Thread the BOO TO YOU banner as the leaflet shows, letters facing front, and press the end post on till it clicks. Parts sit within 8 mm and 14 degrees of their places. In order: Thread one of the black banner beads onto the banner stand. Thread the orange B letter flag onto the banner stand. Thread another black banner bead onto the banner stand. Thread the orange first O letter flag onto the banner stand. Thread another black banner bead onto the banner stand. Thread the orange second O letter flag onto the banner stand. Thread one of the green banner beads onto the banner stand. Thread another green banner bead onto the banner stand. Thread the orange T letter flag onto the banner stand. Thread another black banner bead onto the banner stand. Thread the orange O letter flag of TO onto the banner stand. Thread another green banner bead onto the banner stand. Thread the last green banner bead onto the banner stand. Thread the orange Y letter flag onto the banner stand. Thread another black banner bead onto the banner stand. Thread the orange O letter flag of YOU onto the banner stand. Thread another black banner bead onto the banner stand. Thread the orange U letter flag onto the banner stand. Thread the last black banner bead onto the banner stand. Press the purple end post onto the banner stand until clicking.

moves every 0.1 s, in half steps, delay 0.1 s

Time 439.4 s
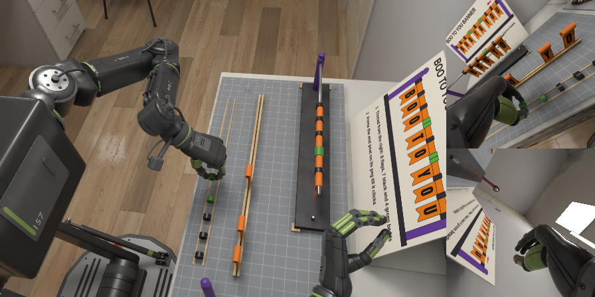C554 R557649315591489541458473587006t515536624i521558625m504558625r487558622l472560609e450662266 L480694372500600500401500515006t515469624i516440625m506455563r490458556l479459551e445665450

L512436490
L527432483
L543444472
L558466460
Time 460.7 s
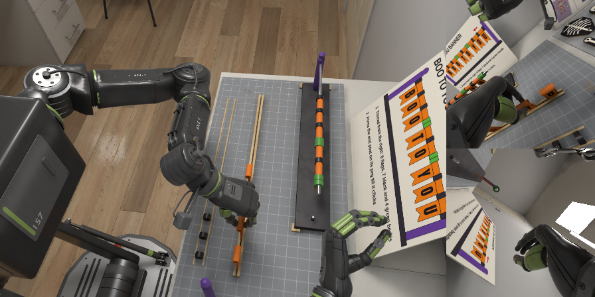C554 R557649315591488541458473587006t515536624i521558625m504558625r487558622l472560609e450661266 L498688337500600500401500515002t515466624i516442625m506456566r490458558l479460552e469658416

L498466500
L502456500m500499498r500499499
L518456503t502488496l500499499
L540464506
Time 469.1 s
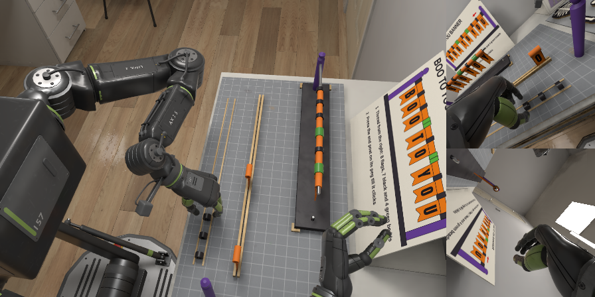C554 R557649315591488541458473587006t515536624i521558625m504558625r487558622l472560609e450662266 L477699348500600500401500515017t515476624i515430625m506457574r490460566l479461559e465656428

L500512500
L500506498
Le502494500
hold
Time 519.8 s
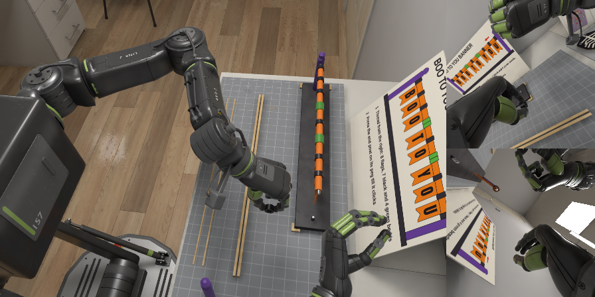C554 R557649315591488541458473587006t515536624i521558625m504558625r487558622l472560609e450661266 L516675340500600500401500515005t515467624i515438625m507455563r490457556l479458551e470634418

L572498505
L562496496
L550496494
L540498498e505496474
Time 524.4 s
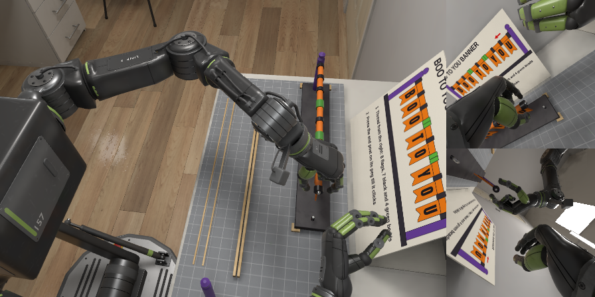C554 R557649315591488541458473587006t515536624i521558625m504558625r487558622l472560609e450662266 L540675350500600500401500515021t515478625i515428626m507455569r490459561l478461555e471636417

L498494500m500500502r500499503
L498488500r500500502l500500502
L496480500m500500502
L496472500r500501501l500500502
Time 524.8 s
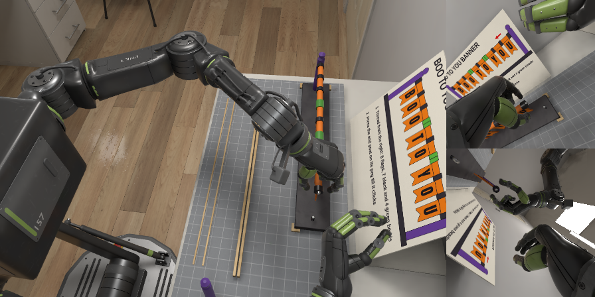C554 R557649315591488541458473587006t515536624i521558625m504558625r487558622l472560609e450662266 L540674350500600500401500515021t515478625i515428626m506456572r490458564l478461557e471635417

L494462498m500501501r500501501
L490454496m500501501r500501501l501500501
L476460491500502500500
L455476480500504500500e498484506
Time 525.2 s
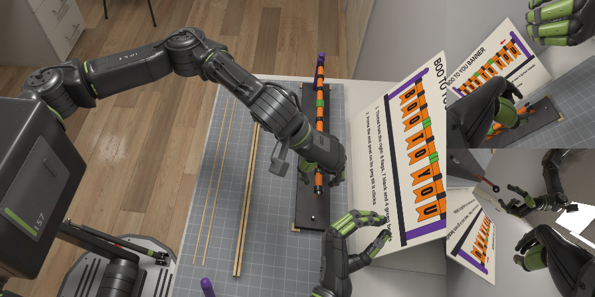C554 R557649315591488541458473587006t515536624i521558625m504558625r487558622l472560609e450662266 L539667350500600500401500515021t515478625i515428626m506456574r490460566l478461559e471632416

L439488474500506500500
L431492467500508500500
L431498465500508500500
L433496461500510500500
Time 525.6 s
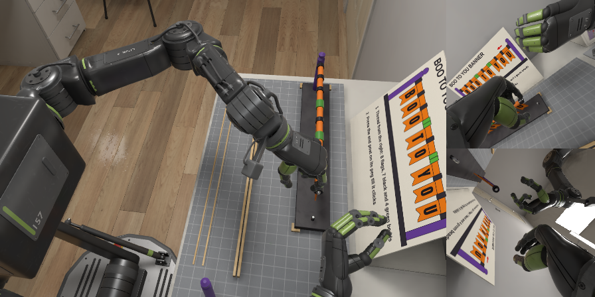C554 R557649315591488541458473587006t515536624i521558625m504558625r487558622l472560609e450661266 L528664345500600500402501520021t515478625i515428626m506457574r490460566l479461559e470630418

L436494458500512502500
L436492452502512502500e505488478
L440494448500512500500
L442496446500512500500
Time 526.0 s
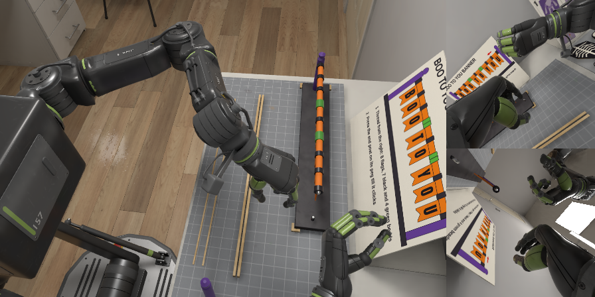C554 R557650315591488541458473587006t515536624i521558625m504558625r487558622l472560609e450662266 L513663336500600500404500528021t515478625i515428626m506457574r490460566l479461559e470629416

L446496446500512500500
L448494444500512500500
L448496442500514502500
L446496442500514502500e504490456
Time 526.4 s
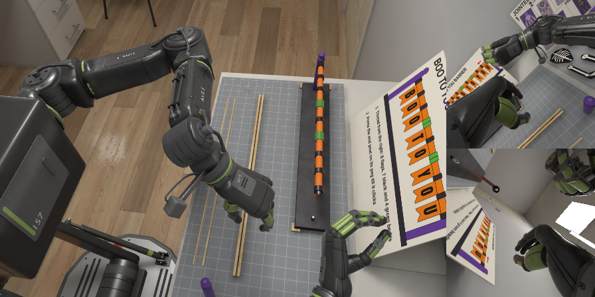C554 R557649315591488541458473587006t515536624i521558625m504558625r487558622l472560609e450662266 L502662324501600500407501536021t515478625i515428626m506457574r490460566l479461559e472628409

L448496444500512500500
L448496444500512500500
L448496446500512500500
L450500448500510500500
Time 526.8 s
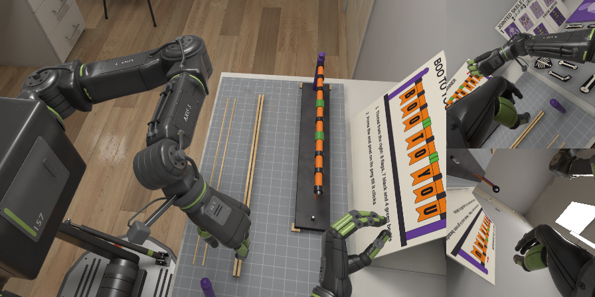C554 R557649315591488541458473587006t515536624i521558625m504558625r487558622l472560609e450662266 L490662311500600500411500545021t515478625i515428626m506457574r490460566l479461559e472626398

L458514456500510500500
L469536471500510500500
L483548485498508500500
L492548498498508500500e504526504
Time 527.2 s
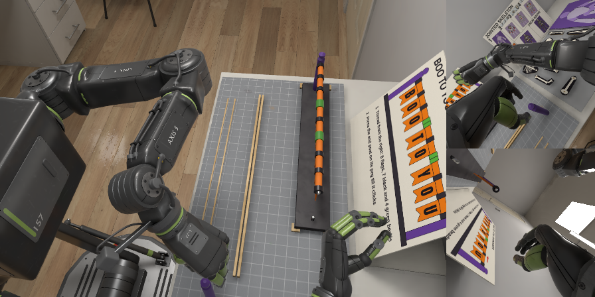C554 R557649314591488541458473587006t515536624i521558625m504558625r487558622l472560609e450662266 L481666301500600501415500552021t515478625i515428626m506457574r490460566l479461559e473627390

L496540504
L498530504
L498520502
L498512500
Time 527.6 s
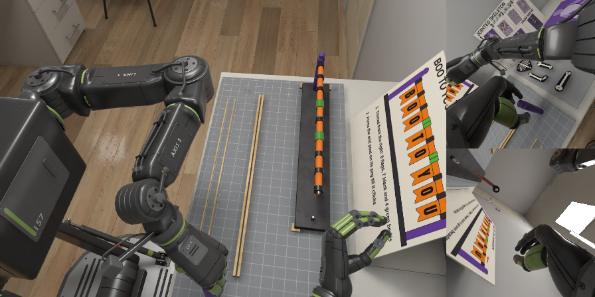C554 R557649315591488541458473587006t515536624i521558625m504558625r487558622l472560609e450662266 L480675301500600500417500555021t515478625i515428626m506457574r490460566l479461559e473632390

L498504500
hold
hold
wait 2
L500498502
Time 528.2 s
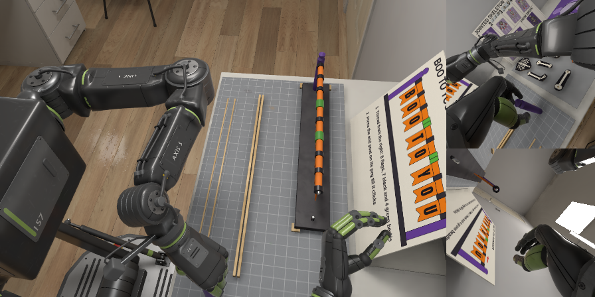C554 R557649315591488541458473587006t515536624i521558625m504558625r487558622l472560609e450662266 L480677301500600500417500555021t515478625i515428626m506457574r490460566l479461559e473633390

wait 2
L498498502
hold
Lt500494500i500506500
L498498502
Lt500494500i500506500
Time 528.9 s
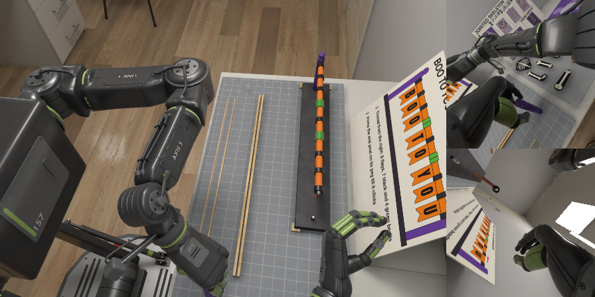C554 R557649315591488541458473587006t515536624i521558625m504558625r487558622l472560609e450662266 L481677301500600500417500555016t515475625i515431626m506457574r490460566l479461559e473633391

Lt500495500i500506500
Lt500495500i500506500
Lt499495500i500507500
Lt500496499i501505499
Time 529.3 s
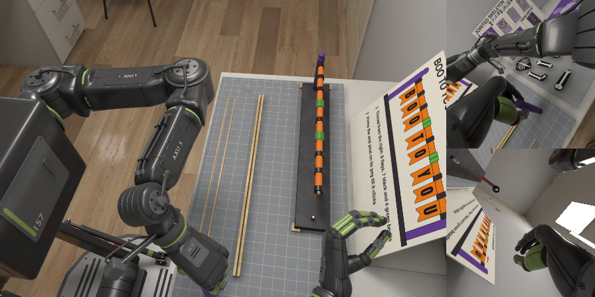C554 R557649315591488541458473587006t515536624i521558625m504558625r487558622l472560609e450662266 L481677301500600500417500555008t515470625i515438626m506457574r490460566l479461559e473633391

Lt501488496i502512495m500500498r500500498l500500498
Lt502480493i503519492m500500497r500500497
Lt502478492i503521491m500500497r500500497l500500497
Li504521492m500500497r500500497
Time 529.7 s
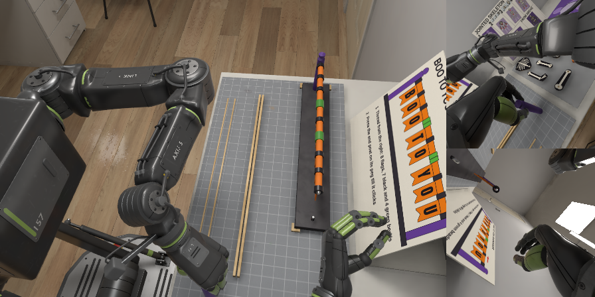C554 R557649315591488541458473587006t515536624i521558625m504558625r487558622l472560609e450662266 L481677301500600500417500555006t515469624i515440625m506456572r490460564l479461558e473633391

Lm500500497r500500497l501499498
L498496502m500500497r500500497l501499498
L498492500
L498486500i502522491m500500497r500499497l500500498
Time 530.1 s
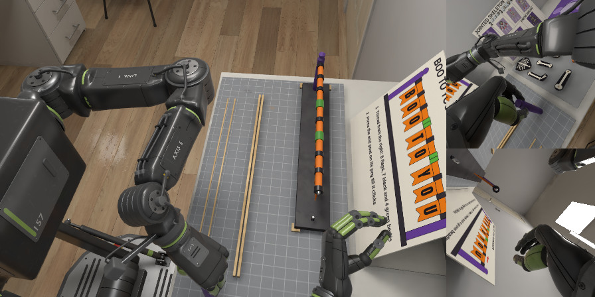C554 R557649315591488541458473587006t515536624i521558625m504558625r487558622l472560609e450662266 L481677301500600500417500555005t515468624i517439626m506456568r490460560l479460555e473633391

L498480500
L498472500t504479493m500500497r500499497l500500498
L500468504
L506466510500498500500m500499498r500499498l500499499
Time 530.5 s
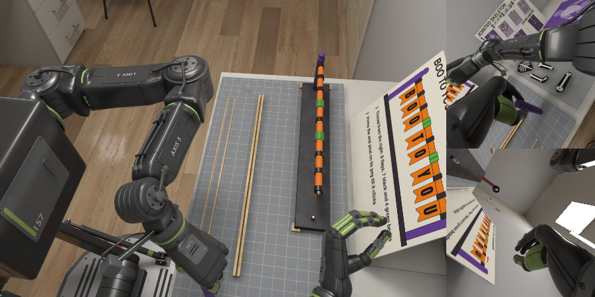C554 R557649315591488541458473587006t515536624i521558625m504558625r487558622l472560609e450662266 L481673301500600500417500555005t515468624i516439625m507456565r490459557l479460552e473631390

L513468521500494500500
L523480533500492500500
L532492543500490500500i504521492m500500499r499499499l500499499
L536496549500490500500e498498542
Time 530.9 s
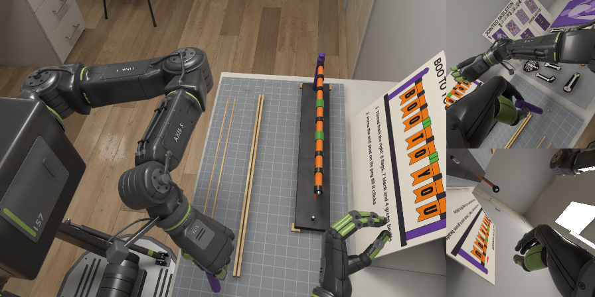C554 R557649314591488541458473587006t515536624i521558625m504558625r487558622l472560609e450662266 L485668306500600500414500551006t516468624i516439625m507455564r490458556l479459551e473629394

L536498551500488500500
L538498551500488500500
L540500552500486500500
L540498552500486500500
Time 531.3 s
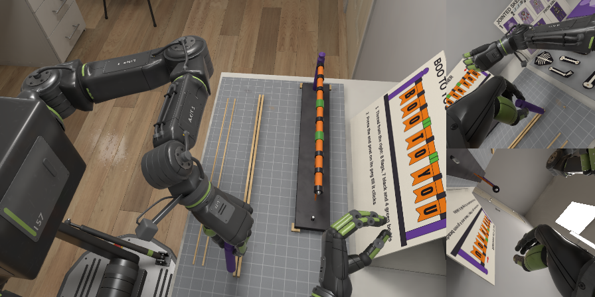C554 R557649315591488541458473587006t515536624i521558625m504558625r487558622l472560609e450662266 L494667317500600500410500543006t516468624i519439626m507455563r490457555l478458551e473629403

L538498549500486500500
L540498550500486500500
L542496550502486498500e493498532
L544496548502486498500
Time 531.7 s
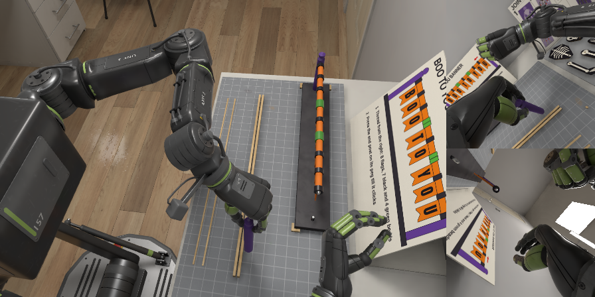C554 R557649315591488541458473587006t515536624i521558625m504558625r487558622l472560609e450662266 L504668328500600500406500533006t516468624i519439626m507455563r490457555l478458551e471630412

L544498544500486500500
L547500540500488500500t504479492i501522491
L551496536500488498500
L553496530500488498500
